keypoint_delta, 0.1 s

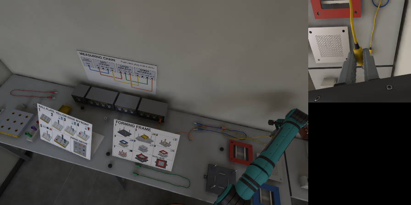R 762 1045 476, 1 100 1, 6 -1 100, 13. Base. Camera 1268, 1 82 57, 100 -1 0

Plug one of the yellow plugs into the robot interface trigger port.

R481473505504500517500500490 B500500500
